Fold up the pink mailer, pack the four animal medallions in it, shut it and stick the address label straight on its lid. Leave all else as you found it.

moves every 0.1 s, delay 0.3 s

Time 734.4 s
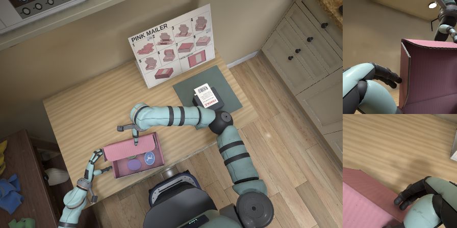C574 R457716280486573434480564574038t513513605i518563606m504563605e541688290 L422738260570549552523554419073t513503605i518418606m504418605e391715148

R503502495502500500500
Rt500510498
hold
R502499500t500510498m499497500
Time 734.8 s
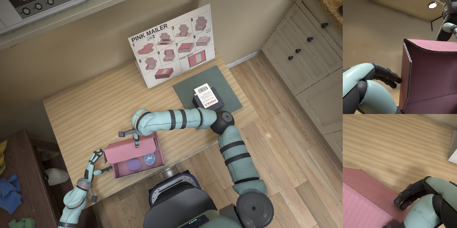C574 R458716278485577438479559578037t512514605i518563606m503564605e543689291 L422738260570549552523554419073t513503605i518418606m504418605e391715148

R502500500
Rt500510498m500496500
Rm500495500
hold
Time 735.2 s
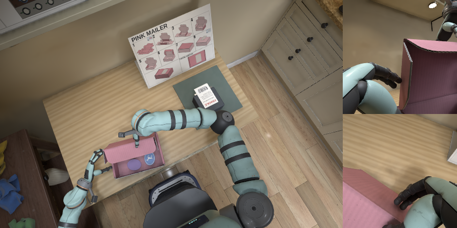C574 R458716278485577438479559578036t513515604i518563606m503565606e543688291 L422738260570549552523554419073t513503605i518418606m504418605e391715148

hold
R501502500499500500500t500511499 L500498498499500500500
Rm499494499 L499498495497500499500
R502502499 L498498493497500499500
R502502499499500499500t500512498 L497497493497500499500
L498497493496500499500
